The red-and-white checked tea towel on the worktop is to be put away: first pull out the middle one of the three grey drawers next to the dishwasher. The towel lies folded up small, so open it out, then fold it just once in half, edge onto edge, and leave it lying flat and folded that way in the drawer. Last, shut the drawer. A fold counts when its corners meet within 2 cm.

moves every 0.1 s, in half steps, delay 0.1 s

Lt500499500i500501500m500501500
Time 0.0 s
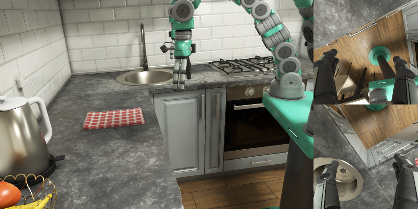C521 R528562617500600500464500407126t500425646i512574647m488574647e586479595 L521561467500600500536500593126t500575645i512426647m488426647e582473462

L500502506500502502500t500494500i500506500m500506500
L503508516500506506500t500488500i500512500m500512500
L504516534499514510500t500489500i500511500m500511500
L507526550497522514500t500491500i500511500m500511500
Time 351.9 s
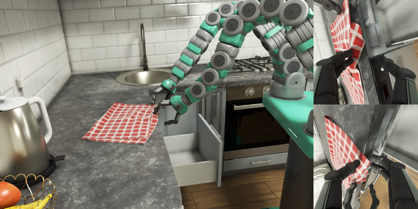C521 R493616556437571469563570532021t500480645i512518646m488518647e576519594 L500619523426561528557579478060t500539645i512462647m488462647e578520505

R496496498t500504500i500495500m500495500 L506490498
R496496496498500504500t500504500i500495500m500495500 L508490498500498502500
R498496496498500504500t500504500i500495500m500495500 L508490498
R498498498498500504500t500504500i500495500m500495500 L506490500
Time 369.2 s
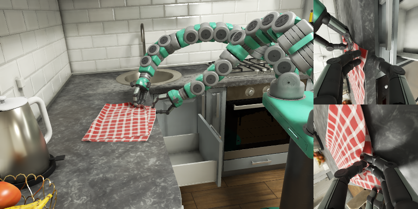C521 R468613551470574440540567563000t500495646i512505646m488503648e545533589 L493618547413548511547588494018t500518646i512483647m488483647e598539536

L498494500500508498500t500494500i500505500m500505500
L498494500500508498500t500494500i500505500m500505500
L498494498500508498500t500494500i500505500m500505500
L500496498500508498500t500493499i500505500m500505500
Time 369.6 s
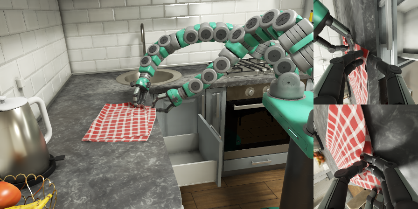C521 R468613551470574440540567563000t500495646i512505646m488503648e545533589 L493616547414549515548587491009t500513647i512487647m488487647e596537535

L498498498500508498500t500492499i500505500m500505500
L498500498500508498500t500491499i500505500m500505500
L498500498500506500500t500491499i500506500m500505500
L496498500500502500500t500490498i500506500m500506500
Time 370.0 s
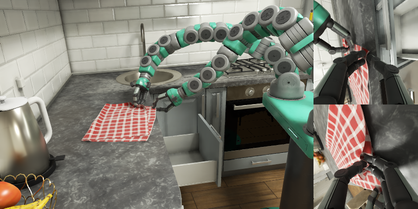C521 R468613551470574440540567563000t500495646i512505646m488503648e545533589 L493616547416551520549586488001t500510648i512492647m488492647e592532532

L492494500497500490500i500507499m500507499
L488488501495500478500t500490496i500504498m500504498
L488488499492500472500t500485494i500508497m500507497
L488490499492500470500m500507497
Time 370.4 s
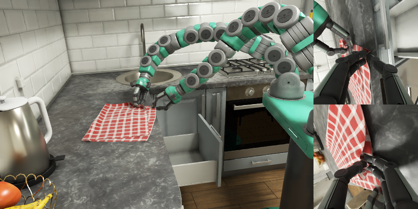C521 R468613551470574440540567563000t500495646i512505646m488503648e545533589 L493615547422560519558580486000t500510649i512495648m488495647e589527529

L486490499492500470500i500507497
L486492499492500468500
L486492499492502468500
L486494499492502468500
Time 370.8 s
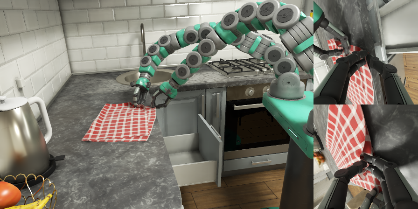C521 R468613551470574440540567563000t500495646i512505646m488503648e545533589 L492614547438577515575564482000t500508648i512496647m488495647e582519523

L486494499492500468500
L488496501492500468500
L488496501492502468500
L488496501492502470500
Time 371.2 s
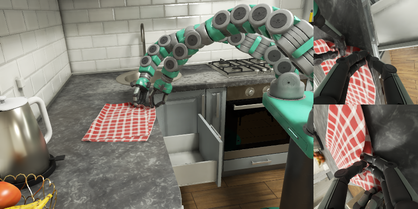C521 R468613551470574440540567563000t500495646i512505646m488503648e545533589 L491613546458590510588543479000t500508648i512497647m488495647e571517518

L488498499492500470500
L488498499492500472500t500486494i500506497m500506497
L488498501495500474500
L494502500495502476500t500486494i500507497m500508497
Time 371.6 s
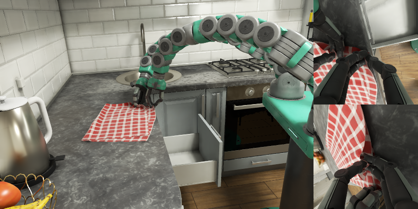C521 R468613551470574440540567563000t500495646i512505646m488503648e545533589 L489612546478597505595522477000t500507648i512496647m488495647e556521512

L498504500497500484500t500486493i500508497m500509496
L500504500500500492500t500485492
L500506502t500489494i500506497m500507497
Lt500490496i500505498m500506498
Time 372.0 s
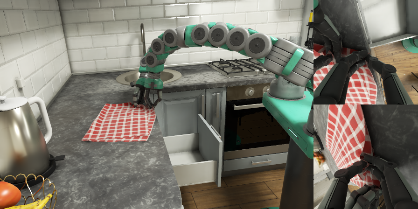C521 R468613551470574440540567563000t500495646i512505646m488503648e545533589 L489613546488599503596513477000t500506647i512496647m488495647e548526510

hold
L502502500t500489495i500506498
Lt500488494i500507497m500508497
Lt500487494
Lt500486493i500508496m500509496
Lt500485492i500509496m500510495
hold
Lt500493495i500502498m500504497
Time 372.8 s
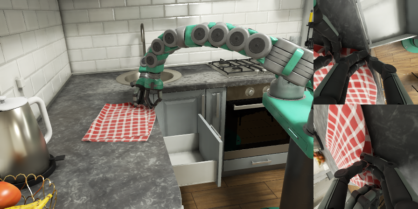C521 R468613551470574440540567563000t500495646i512505646m488503648e545533589 L489613546488599503596513476000t500506647i512497647m488495647e548526510

Lt500507498i500490500m500492500
Lt500517499i500481500m500483500
Lt500518500i500481501m500482501
Lm500488500
Lt500505500i500495500m500495500
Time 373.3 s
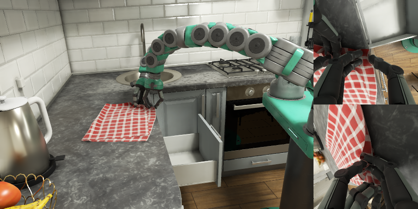C521 R468613551470574440540567563000t500495646i512505646m488503648e545533589 L489613546488599503596512476020t500519646i512482646m488482647e548527510

hold
hold
L502498500
L502496500
L502494500
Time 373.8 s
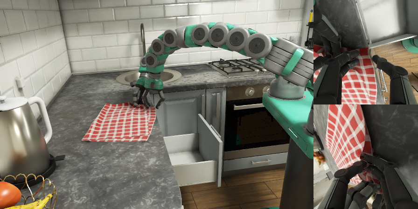C521 R468613551470574440540567563000t500495646i512505646m488503648e545533589 L489613546488599503596512476030t500524646i512477647m488477647e548526510

L502494500
L502492502
L502488500
L502486500
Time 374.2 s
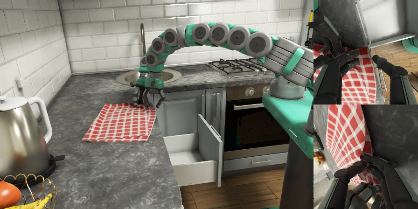C521 R468613551470574440540567563000t500495646i512505646m488503648e545533589 L489611546488599503596513476030t500524646i512477647m488477647e548525510

L504486498500500504500
L506488498503502512500
L508492496505504520500
L512498491507504526500
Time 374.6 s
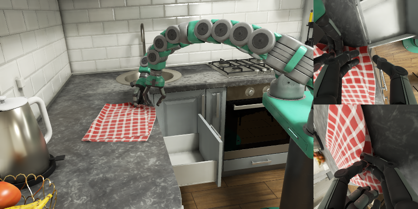C521 R468613551470574440540567563000t500495646i512505646m488503648e545533589 L490609546482598505595518476030t500524646i512477647m488477647e555519511

R500502500500500500500 L511500489510504531500
L511502487510504533500
L511502485510504533500
L513502485510504533500
